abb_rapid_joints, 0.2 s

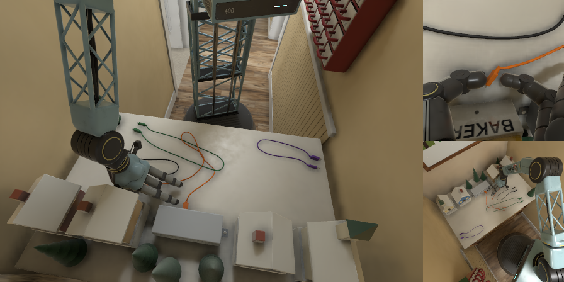R joints 51 67 15 82 -10 35 -101, 642 -472 6, 6 12 -99, 43 89 14, 20, tips 0 -23 158, 30 119 162, 0 21 160, -30 124 157. Torso joints 658. Base. Camera 923 -321 676, -52 15 -84, 24 97 2
MoveAbsJ [51.4,66.7,14.8,81.6,-10.4,35.4,-100.9], vmax, fine, tool0;
g_MoveTo 20.0;
Set_thumb [0.0,-22.7,157.5];
Set_index [30.3,119.1,161.9];
Set_middle [0.0,20.6,159.8];
Set_ring [-30.3,124.2,157.2];
Set_torso [657.8];
Set_base [0.0,0.0,0.0];

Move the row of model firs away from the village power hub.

MoveAbsJ [51.5,66.7,14.9,81.6,-10.6,35.5,-101.2], vmax, fine, tool0;
g_MoveTo 10.6;
Set_thumb [0.0,-17.7,157.6];
Set_index [30.3,125.1,157.3];
Set_middle [0.0,15.6,159.8];
Set_ring [-30.3,124.5,156.9];
Set_base [0.1,0.0,0.0];
